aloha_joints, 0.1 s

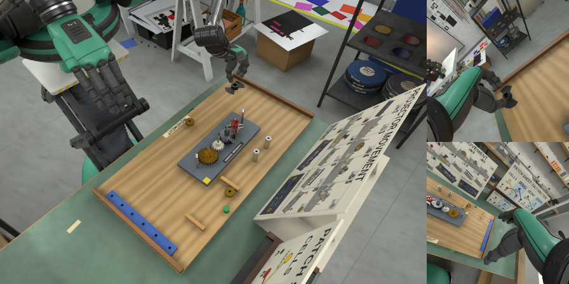R joints 98 44 -58 124 -107 108 -110, 417 -106 325, 0 0 -100, 100 0 0, 96, tips 15 -12 123, 21 106 124, 4 106 125, -13 107 122, -28 104 102. L joints 106 68 -116 126 63 -108 148, 377 340 66, 0 3 -100, 0 -100 -3, 30, tips 15 -24 125, 24 -69 126, 7 -69 125, -10 -40 67, -21 -39 60. Torso joints 277. Base. Camera 875 -282 724, -43 44 -79, 71 70 1
[1.847, 1.188, -2.029, 2.203, 1.101, -1.880, 2.583, 0.31, 0.015, -0.024, 0.125, 0.024, -0.069, 0.126, 0.007, -0.069, 0.125, -0.010, -0.040, 0.067, -0.021, -0.039, 0.060, 1.719, 0.773, -1.020, 2.157, -1.862, 1.885, -1.921, 1.00, 0.015, -0.012, 0.123, 0.021, 0.106, 0.124, 0.004, 0.106, 0.125, -0.013, 0.107, 0.122, -0.028, 0.104, 0.102, 0.277, 0.000, 0.000, 0.000]

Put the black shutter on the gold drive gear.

[1.841, 1.185, -2.031, 2.200, 1.096, -1.874, 2.586, 0.31, 0.015, -0.023, 0.125, 0.024, -0.069, 0.126, 0.007, -0.069, 0.125, -0.010, -0.040, 0.067, -0.021, -0.039, 0.059, 1.719, 0.773, -1.019, 2.157, -1.862, 1.885, -1.921, 1.00, 0.015, -0.012, 0.123, 0.021, 0.106, 0.124, 0.004, 0.106, 0.125, -0.013, 0.107, 0.122, -0.028, 0.104, 0.102, 0.277, 0.000, 0.000, 0.000]
